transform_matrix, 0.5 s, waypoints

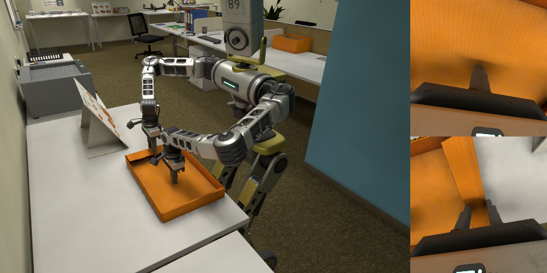R 395 -183 54, 0 -5 -100, 0 -100 5, 34. L 393 40 15, 1 1 -100, -1 -100 -1, 0. Base. Camera 741 862 727, -45 -74 -50, -86 52 0
right matrix: 1.000 -0.002 0.003 0.395 -0.002 -0.999 -0.053 -0.183 0.003 0.053 -0.999 0.054; gripper: 0.034
left matrix: 1.000 -0.007 0.007 0.393 -0.007 -1.000 0.007 0.040 0.007 -0.007 -1.000 0.015; gripper: 0.000
base: 0.000 0.000 0.000

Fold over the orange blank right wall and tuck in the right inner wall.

right matrix: 1.000 -0.002 -0.006 0.398 -0.003 -0.987 -0.163 -0.181 -0.006 0.163 -0.987 0.049; gripper: 0.000
left matrix: 1.000 -0.007 0.002 0.396 -0.007 -1.000 0.005 0.039 0.002 -0.005 -1.000 0.013
